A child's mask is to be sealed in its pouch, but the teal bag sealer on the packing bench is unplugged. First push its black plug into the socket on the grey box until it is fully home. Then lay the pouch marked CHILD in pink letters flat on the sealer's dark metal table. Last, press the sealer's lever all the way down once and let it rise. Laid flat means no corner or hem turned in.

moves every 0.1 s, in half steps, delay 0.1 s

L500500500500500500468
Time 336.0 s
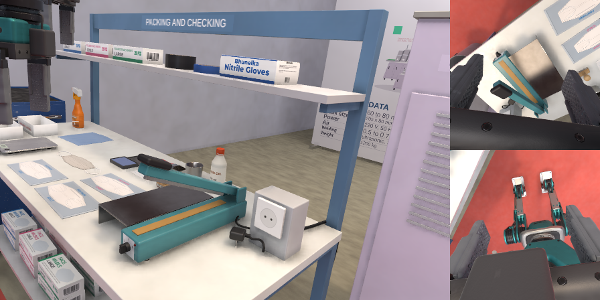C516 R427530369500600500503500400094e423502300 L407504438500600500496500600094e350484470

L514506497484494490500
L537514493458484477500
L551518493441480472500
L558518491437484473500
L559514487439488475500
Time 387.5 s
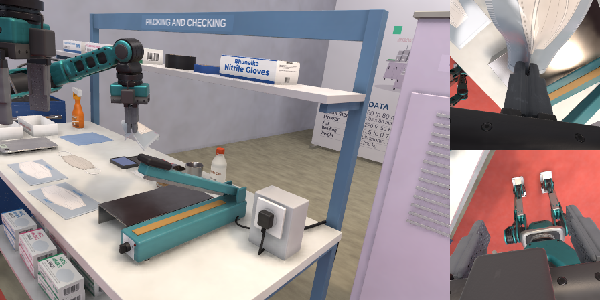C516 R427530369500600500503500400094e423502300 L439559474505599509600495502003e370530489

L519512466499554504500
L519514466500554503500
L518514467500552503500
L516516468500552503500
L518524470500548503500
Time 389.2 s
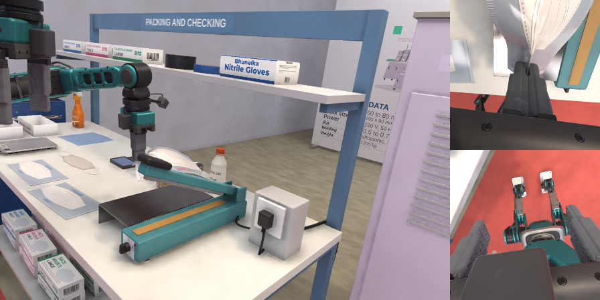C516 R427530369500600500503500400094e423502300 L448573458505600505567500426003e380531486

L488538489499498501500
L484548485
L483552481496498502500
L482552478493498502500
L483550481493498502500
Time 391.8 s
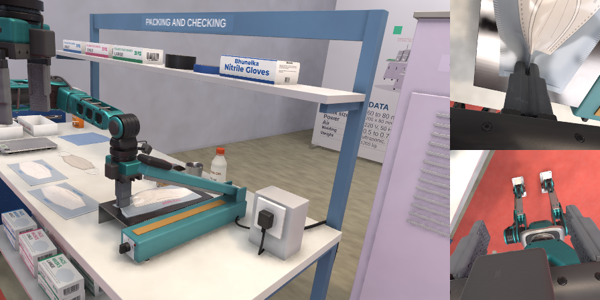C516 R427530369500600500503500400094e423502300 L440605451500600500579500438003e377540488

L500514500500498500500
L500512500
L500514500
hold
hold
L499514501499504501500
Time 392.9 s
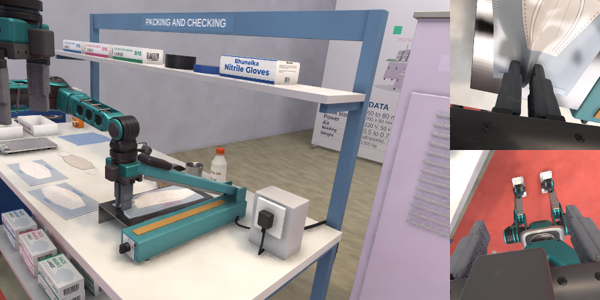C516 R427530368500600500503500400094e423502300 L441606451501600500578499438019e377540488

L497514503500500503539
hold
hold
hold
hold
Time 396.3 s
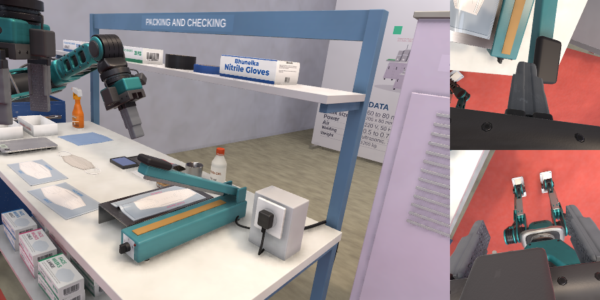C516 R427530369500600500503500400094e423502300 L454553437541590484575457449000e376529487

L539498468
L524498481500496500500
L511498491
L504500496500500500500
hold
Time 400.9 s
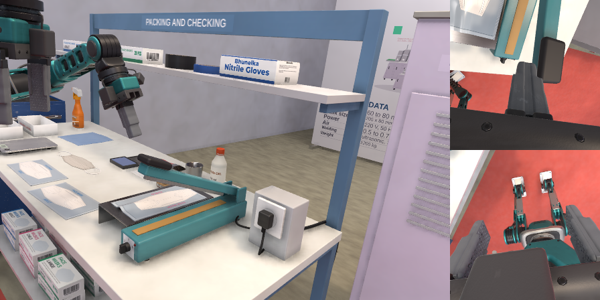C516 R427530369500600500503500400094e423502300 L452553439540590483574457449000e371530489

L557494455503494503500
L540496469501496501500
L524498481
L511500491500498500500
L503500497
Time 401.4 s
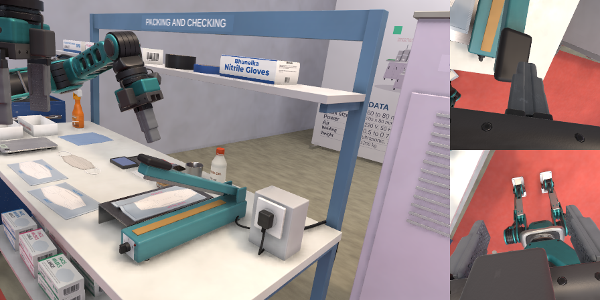C516 R427530369500600500503500400094e423502300 L464552429539591487577460451000e389526481

hold
hold
L500506500
L500516500
L501532499
L498544496
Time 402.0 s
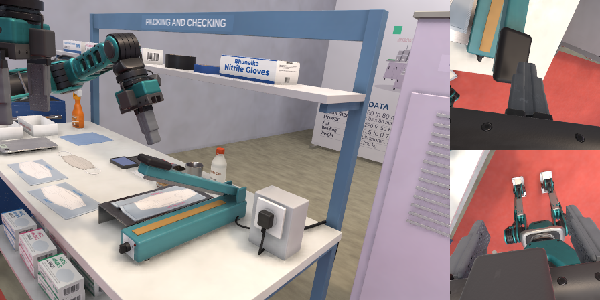C516 R427530369500600500503500400094e423502300 L464553429539591487578460451000e389527481

L494554492
L490560488e492512506
L487566488
L486568486
L487572488
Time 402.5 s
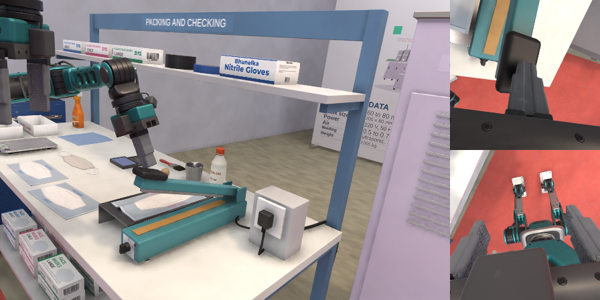C516 R427530369500600500503500400094e423502300 L462568426539591487577459451000e387531483

L488570489
L490566490
L491562492
L494552494
L496544496
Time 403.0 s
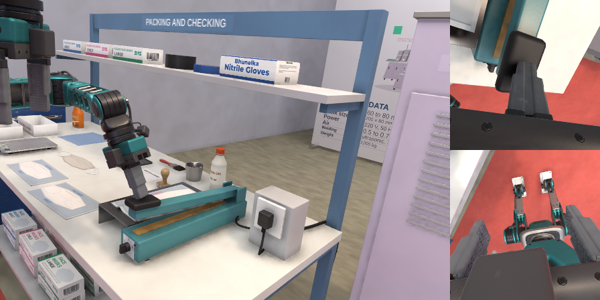C516 R427530369500600500503500400094e423502300 L459585423540591487577459452000e386537484

L496534499
L497528500
L497522500
L497522500
L497524500
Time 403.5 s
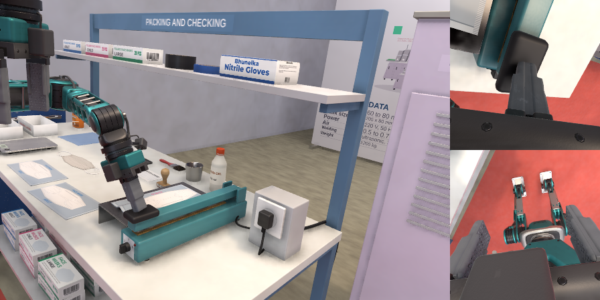C516 R427530369500600500504500400094e423502300 L459592423541590486577458452000e386539484

hold
hold
L497532500
L497540500
L497542500
hold
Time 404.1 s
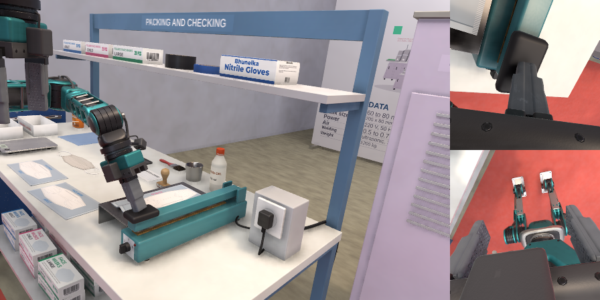C516 R426530368501600500503500400094e423502300 L459592423542590486576457452000e386539484

hold
L497536500
L497526500e511496494
L499510501
L500490503
L503464506
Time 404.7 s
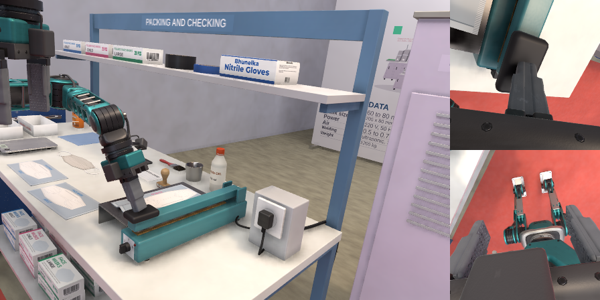C516 R427530369500600500503500400094e423502300 L459592423540591486577459452000e386538484

L506440508
L509434511
L513432512
L514432514
L516434515
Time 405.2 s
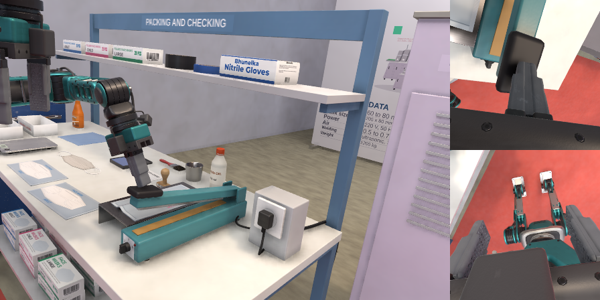C516 R427530369500600500503500400094e423502300 L461575425539591487578460451000e387534483

L516436515
L513434515
L503434511501500499500e503470494
L486436506504498498540
L460440501508498497540
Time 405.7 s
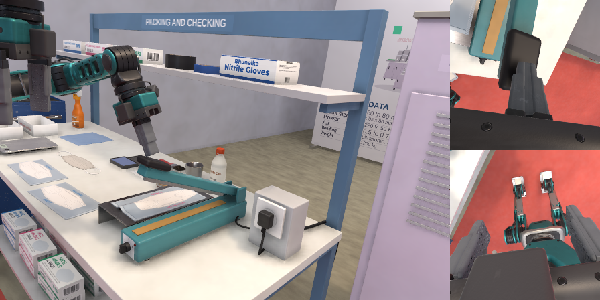C516 R427530369500600500503500400094e423502300 L463558429539591488578460451000e388528482

L439450500513496495540
L418462499517494494540
L407470497520494494540
L412476496518494495540
L426482499517494497540
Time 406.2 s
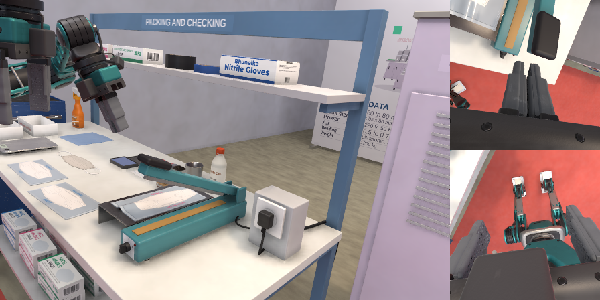C516 R427530369500600500503500400094e423502300 L443546428544590503578463449011e382523484

L448488500511496497540
L466492501507498498536
L483496500
hold
hold
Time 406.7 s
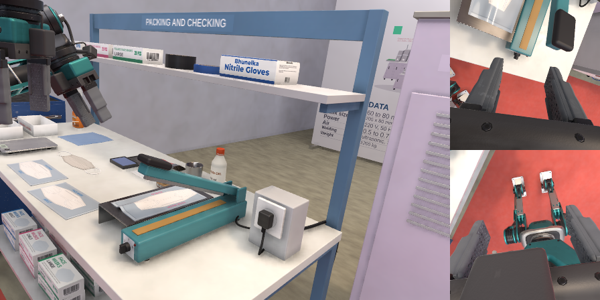C516 R427530369500600500503500400094e423502300 L432544428546588511579465449056e379522485

hold
hold
hold
hold
hold
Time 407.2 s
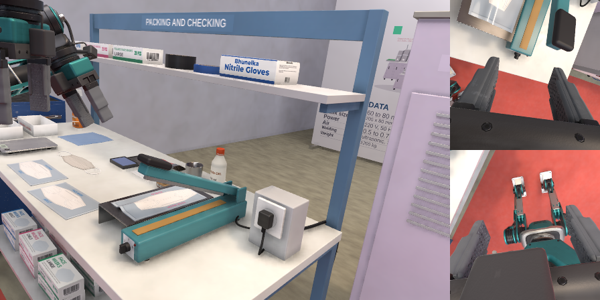C516 R427530369500600500503500400094e423502300 L432544428546588511579466449060e379522485

hold
hold
hold
hold
hold
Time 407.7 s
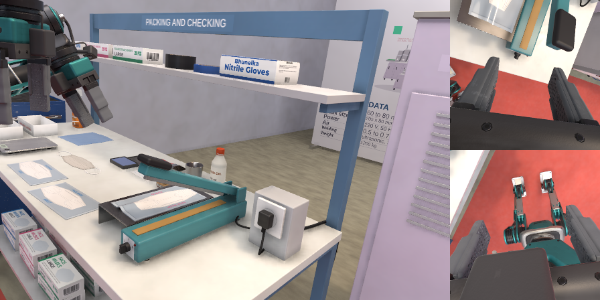C516 R427530369500600500503500400094e423502300 L432544428546588511579466449060e379522485

done
